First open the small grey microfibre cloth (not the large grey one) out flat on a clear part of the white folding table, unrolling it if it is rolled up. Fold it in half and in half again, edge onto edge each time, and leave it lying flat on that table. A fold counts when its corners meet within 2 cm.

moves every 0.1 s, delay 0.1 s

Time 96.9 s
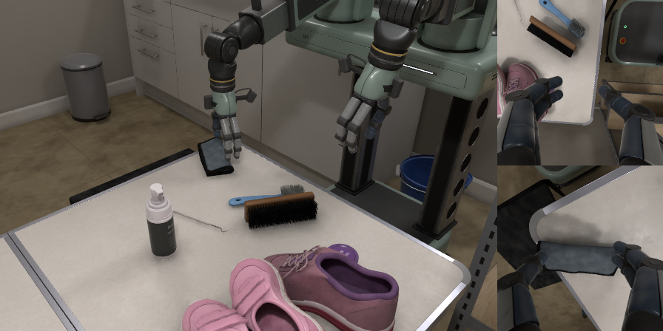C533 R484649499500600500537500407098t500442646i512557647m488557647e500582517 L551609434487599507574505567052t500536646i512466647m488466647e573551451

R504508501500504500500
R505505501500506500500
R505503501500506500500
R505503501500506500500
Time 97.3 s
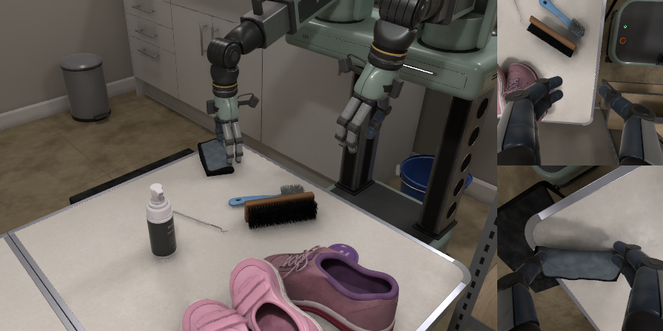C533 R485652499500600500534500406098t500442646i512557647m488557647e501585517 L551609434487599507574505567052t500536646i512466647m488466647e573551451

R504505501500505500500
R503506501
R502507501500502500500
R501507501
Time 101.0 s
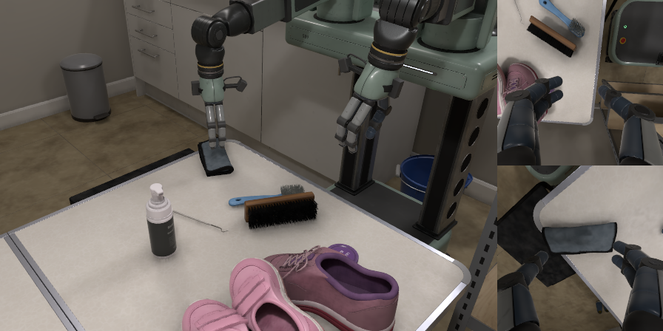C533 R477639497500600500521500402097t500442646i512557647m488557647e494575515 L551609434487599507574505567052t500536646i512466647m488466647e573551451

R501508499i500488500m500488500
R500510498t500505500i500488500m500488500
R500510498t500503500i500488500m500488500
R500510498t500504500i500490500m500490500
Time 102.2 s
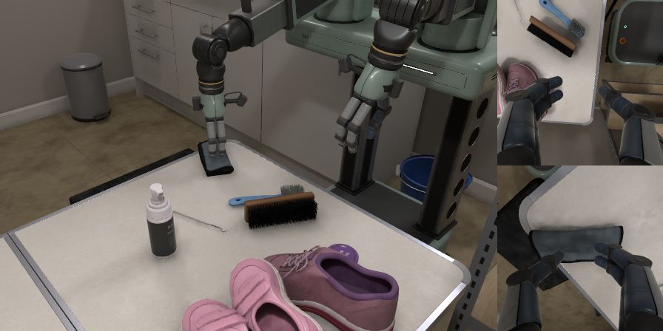C533 R478649495500600500523500403043t500469645i512529646m488529646e494582513 L551609434487599507574505567052t500536646i512466647m488466647e573551451

R500516500
R500516500
R500512500t500499500
R500506500
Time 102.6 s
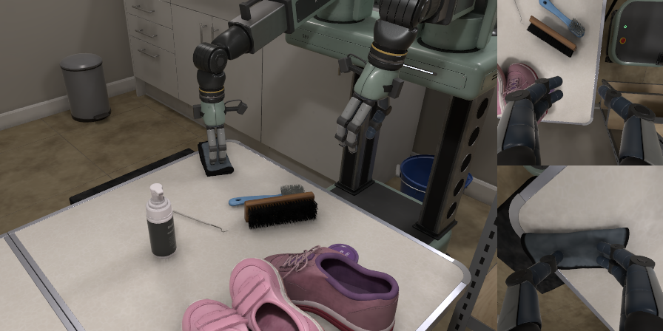C533 R478654495500600500523500403049t500466645i512532646m488533646e494586513 L551609434487599507574505567052t500536646i512466647m488466647e573551451

hold
Ri500501501m500501501
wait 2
Rt500512500i500489500m500489500
Ri500488500m500488500
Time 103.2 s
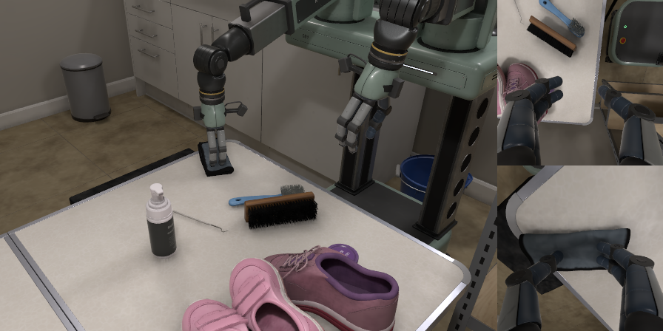C533 R478655495500600500523500403049t500466645i512532647m488532647e494588513 L551609434487599507574505567052t500536646i512466647m488466647e573551451

Rt500512500i500488500m500488500
Rt500512500i500488500m500488500
Rt500505499i500497499m500496499
Rt500514495i500490497m500489497
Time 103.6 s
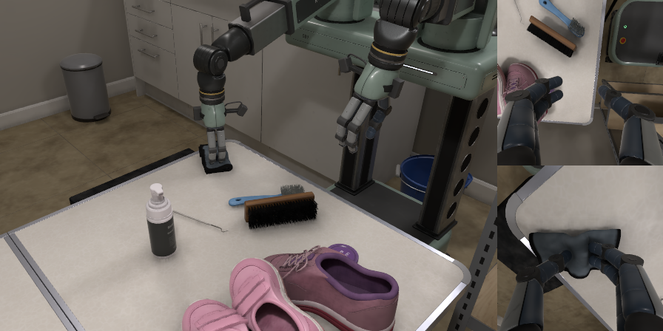C533 R478655495500600500523500403021t500481646i512519647m488519647e494587513 L551609434487599507574505567052t500536646i512466647m488466647e573551451

Rt500521491i500484494m500483494
Rt500521490i500483494m500483494
Rt500515493i500486495
Rt500513494i500488496
Rt500512495i500489497m500490497
Rt500511496i500490497m500491497
Rt500510496i500491497
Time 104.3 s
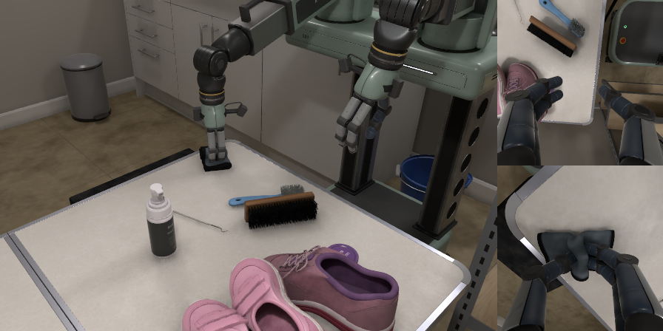C533 R478655495500600500523500403006t500490643i512512645m488512645e494588513 L551609434487599507574505567052t500536646i512466647m488466647e573551451

Rt500509496m500492497
R500500500t500508497i500492498m500493498
Rt500507498i500493498m500494498
Rt500506498i500494498
R500500500t500506498
Rt500505499i500495499m500495499
Rt500504499i500496499m500496499
Rt500503499
R500500500i500496499m500497499
R500498500t500502499i500497499
R500495500t500501500i500498500m500498500
R500488500
R500480500
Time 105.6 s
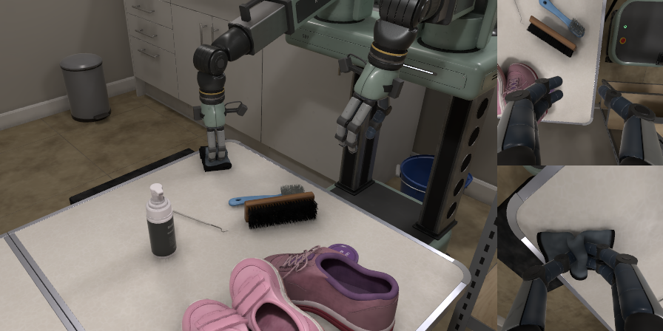C533 R478654495500600500523500403008t500488644i512513646m488513646e494587513 L551609434487599507574505567052t500536646i512466647m488466647e573551451

R500478500m500498499
R500483500t500501500i500498499m500499499
hold
Ri500499500m500499500
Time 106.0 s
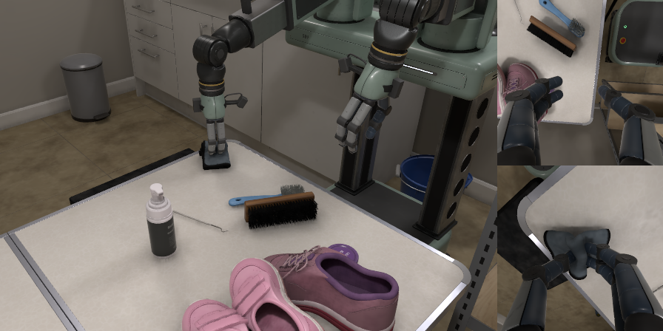C533 R478649495500600500523500403009t500487645i512513647m488513646e494583513 L551609434487599507574505567052t500536646i512466647m488466647e573551451

Rt500501500m500499500
hold
hold
R495495505506496503500
R489490509511492506500
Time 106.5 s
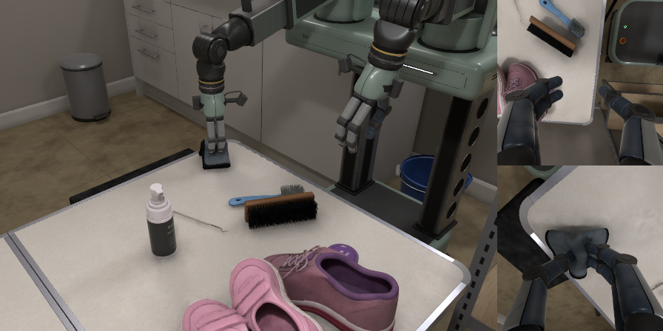C533 R478648495500600500523500403011t500486645i512514647m488514647e494582513 L551609434487599507574505567052t500536646i512466647m488466647e573551451

R485486513516489508500t500501500m500499500
R483485514518488509500
R483485515518487510500
R482486516518487510500
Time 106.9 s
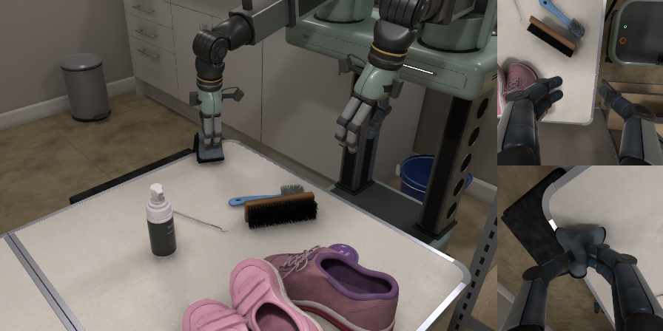C533 R473644500491598516533518407011t500486646i512514647m488514647e495580509 L551609434487599507574505567052t500536646i512466647m488466647e573551451

R481489517518487510500
R480493518519488510500
R479496520519488510500
R478499521519488510500
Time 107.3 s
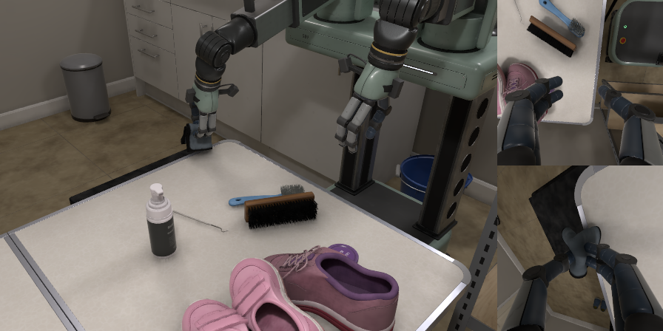C533 R466641505477592533542540419011t500486646i512514647m488514647e496580505 L551609434487599507574505567052t500536646i512466647m488466647e573551451

R478501522518487510500
R478505522518487510500
R480513520517488509500
R484522516515490509500
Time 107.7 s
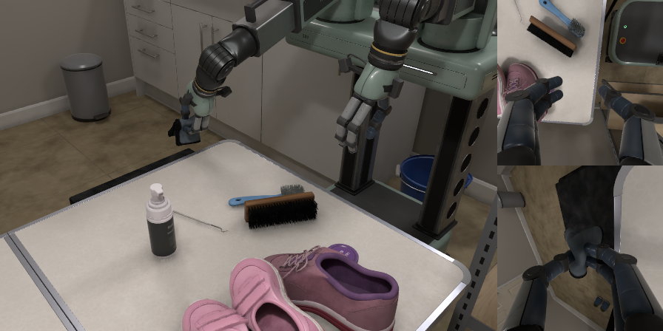C533 R459641513462581546547559435011t500486646i512514647m488514647e497585504 L551609434487599507574505567052t500536646i512466647m488466647e573551451

R493527507511492507500
R503528497508495505500
R514522486
R522515477
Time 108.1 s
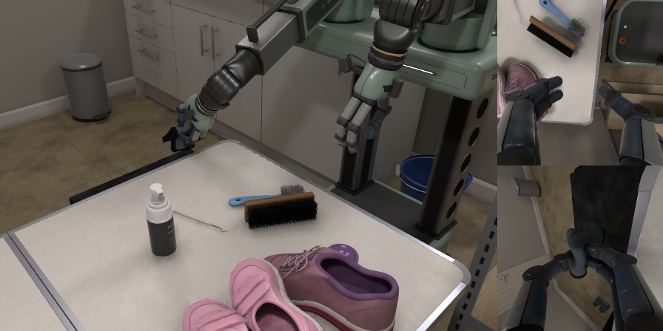C533 R457650515453571552548570447011t500486646i512514647m488514647e499597503 L551609434487599507574505567052t500536646i512466647m488466647e573551451

R527508471
R530504467
R532502465
R534501464
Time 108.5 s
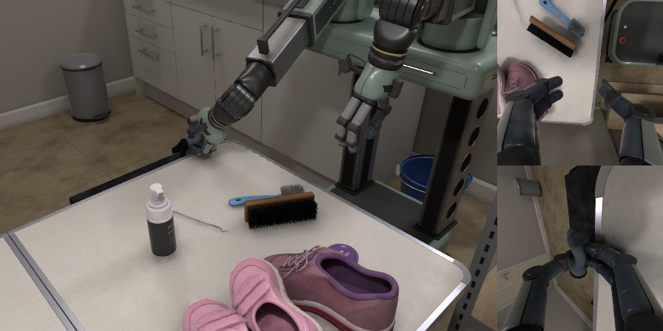C533 R465653506452570552547571448011t500486646i512514647m488514647e506601495 L551609434487599507574505567052t500536646i512466647m488466647e573551451

R536500462
R537500461
R537500460
R535500462
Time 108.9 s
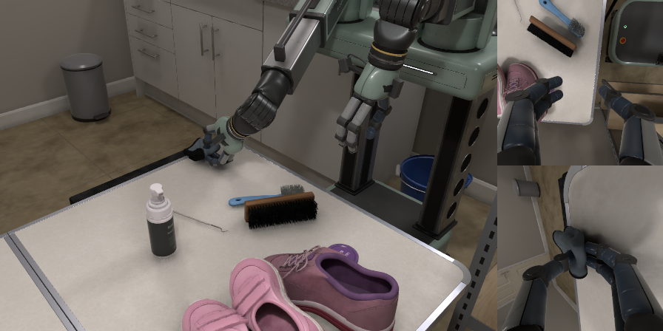C533 R476653494452570552547571448011t500486646i512514647m488514647e514602485 L551609434487599507574505567052t500536646i512466647m488466647e573551451

R525499472
R515499485
hold
hold
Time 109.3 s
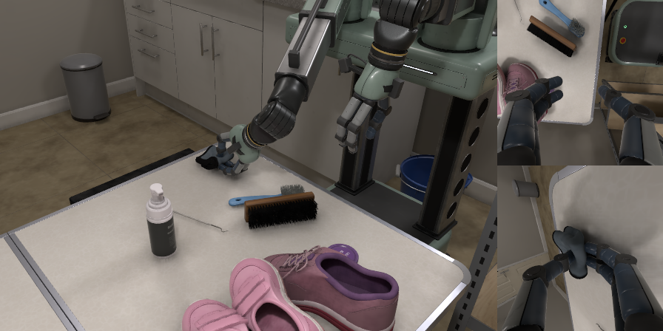C533 R484653485452570552547571448011t500486646i512514647m488514647e522602475 L551609434487599507574505567052t500536646i512466647m488466647e573551451

hold
hold
R500499500494500494500t500500499i500500499m500500499
R500500499489500489500t500495500i500504500m500505500
R501499499484500485500t500490500i500510500m500510500
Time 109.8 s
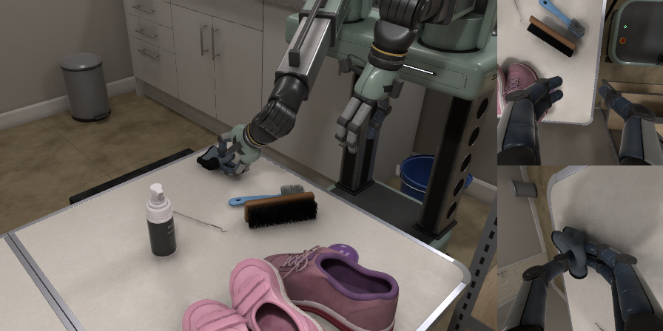C533 R485653485454573551549568446011t500486645i512514647m488514647e522601476 L551609434487599507574505567052t500536646i512466647m488466647e573551451

R501499499482500484500t500489500i500511500m500511500
R502499499481500483500t500492500
R501499499481500483500m500504500
R501498499481500483500
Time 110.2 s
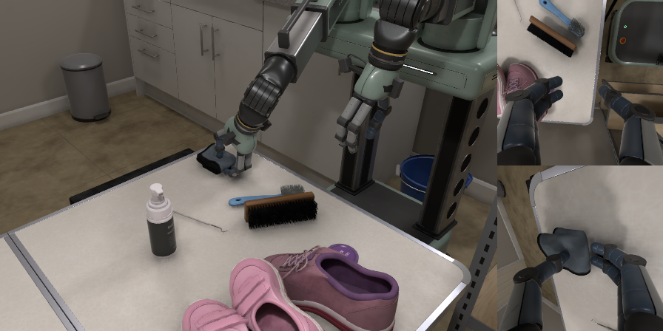C533 R485654484468588535559547435032t500475646i512524647m488524647e516594483 L551609434487599507574505567052t500536646i512466647m488466647e573551451

R501497499481500483500
R500496500481500483500
R500496500482500483500
R499495501482500483500
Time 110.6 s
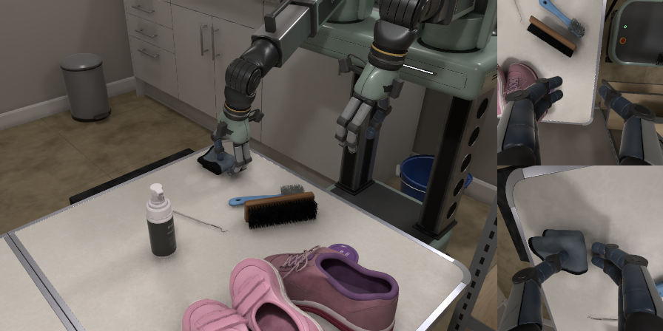C533 R486653483486598516566521428034t500474646i512525647m488525647e508588493 L551609434487599507574505567052t500536646i512466647m488466647e573551451

R499494501482500484500
R499493502485500486500
R499491501488500489500
R499488501492500493500
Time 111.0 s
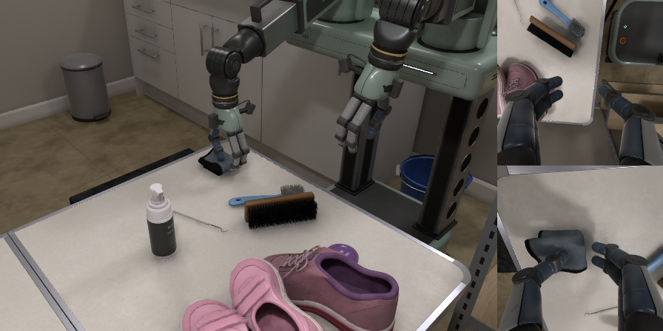C533 R486652483503600498567496426035t500474646i512525647m488525647e500585503 L551609434487599507574505567052t500536646i512466647m488466647e573551451

R499486501
R499485501
R499484500
R499485501501502500500
